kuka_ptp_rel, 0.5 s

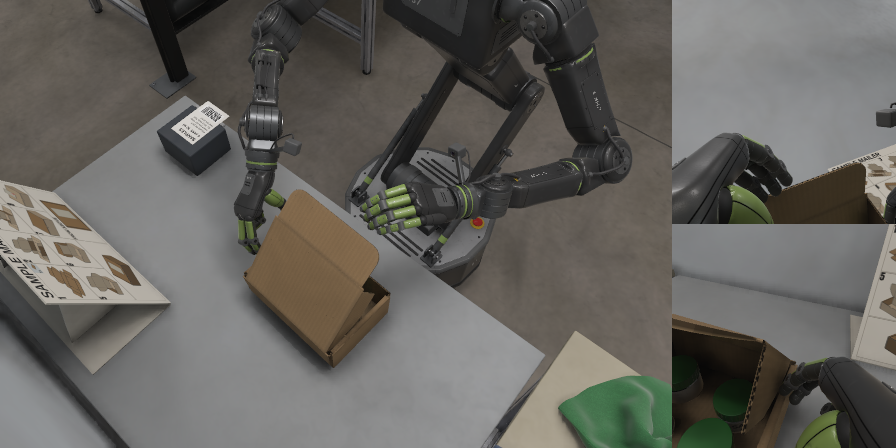R joints 61 8 -62 66 44 -52 58, 621 79 870, -4 51 -86, 100 6 -1, 71, tips 15 4 124, 23 91 125, 7 90 125, -10 41 66, -21 39 60. L joints -2 43 -3 116 -65 6 123, 512 236 1003, 76 -51 -39, -44 3 -90, 36, tips 15 -22 124, 21 -74 125, 4 -72 125, -13 -72 122, -28 -75 110. Torso joints 395. Base. Camera 904 572 1801, -35 -39 -85, -72 70 -2

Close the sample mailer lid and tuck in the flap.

R: GRIP(68.0)
L: PTP_REL {A1 -0.26, A2 1.67, A3 -0.97, A4 0.74, A5 0.11, A6 -1.69, A7 0.81}
L: GRIP(48.1)
L: SET_thumb({thumb_x 0.0, thumb_y 1.1, thumb_z -0.6})
L: SET_index({index_x 0.0, index_y -1.7, index_z 0.6})
L: SET_middle({middle_x 0.0, middle_y -2.3, middle_z -0.9})
L: SET_ring({ring_x -0.8, ring_y -3.1, ring_z 0.3})
L: SET_little({little_x -0.4, little_y -1.2, little_z 0.3})
